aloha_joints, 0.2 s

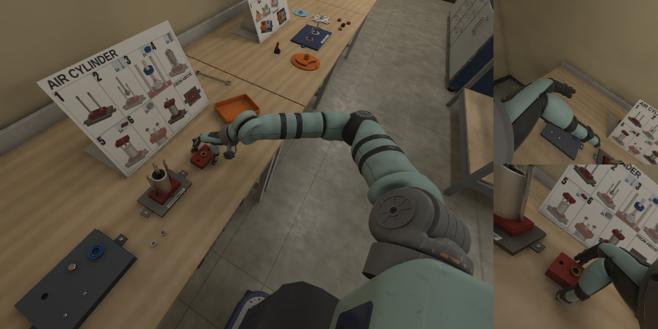R joints 37 73 -37 104 67 -48 60, 554 -319 18, 12 23 -97, 99 1 13, 65, tips 13 3 105, 18 82 106, 3 78 106. L joints 75 73 -26 134 -151 105 -66, 481 153 353, 52 -74 -43, -70 -66 28, 81, tips 13 10 103, 18 -89 104, 3 -89 105. Torso joints 230. Base. Camera 255 17 596, 24 -54 -81, -85 -52 10
[1.305, 1.270, -0.448, 2.338, -2.628, 1.836, -1.144, 1.00, 0.013, 0.010, 0.103, 0.018, -0.089, 0.104, 0.003, -0.089, 0.105, 0.638, 1.274, -0.647, 1.810, 1.170, -0.844, 1.043, 0.80, 0.013, 0.003, 0.105, 0.018, 0.082, 0.106, 0.003, 0.078, 0.106, 0.230, 0.000, 0.000, 0.000]

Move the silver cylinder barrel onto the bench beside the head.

[1.305, 1.270, -0.448, 2.338, -2.629, 1.836, -1.144, 1.00, 0.013, 0.010, 0.103, 0.018, -0.089, 0.104, 0.003, -0.089, 0.105, 0.638, 1.275, -0.647, 1.810, 1.171, -0.844, 1.043, 0.87, 0.013, 0.001, 0.105, 0.018, 0.087, 0.105, 0.003, 0.079, 0.106, 0.230, 0.000, 0.000, 0.000]
